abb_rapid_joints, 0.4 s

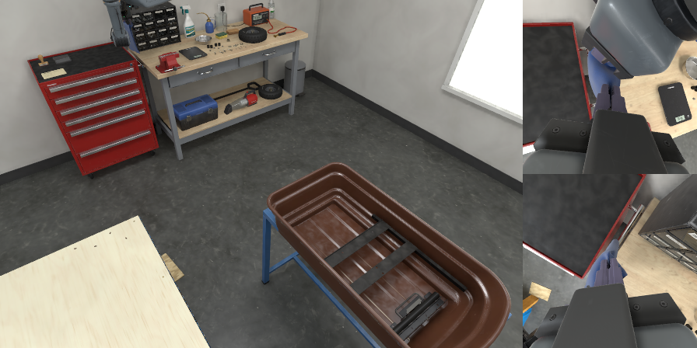R joints 74 39 -90 103 -69 -25 126, 508 -150 1203, 27 11 -96, 37 -93 0, 4. L joints 5 -2 -35 107 -30 -70 27, 438 -117 1208, 43 -49 -76, -67 -73 10, 7. Torso joints 753. Base. Camera -1779 1496 2049, 40 -62 -68, -84 -55 0
T_ROB_R: MoveAbsJ [74.1,39.4,-90.1,102.9,-68.6,-24.9,126.4], vmax, fine, tool0;
T_ROB_R: g_MoveTo 3.9;
T_ROB_L: MoveAbsJ [5.5,-2.3,-35.3,106.5,-29.5,-69.8,26.9], vmax, fine, tool0;
T_ROB_L: g_MoveTo 7.1;
Set_torso [753.2];
Set_base [0.0,0.0,0.0];

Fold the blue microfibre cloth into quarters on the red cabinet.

T_ROB_R: MoveAbsJ [69.5,38.7,-91.7,99.1,-62.6,-27.8,121.8], vmax, fine, tool0;
T_ROB_R: g_MoveTo 1.6;
T_ROB_L: MoveAbsJ [6.5,2.1,-40.1,101.5,-23.1,-62.0,25.9], vmax, fine, tool0;
T_ROB_L: g_MoveTo 6.1;
Set_base [0.0,0.1,0.0];
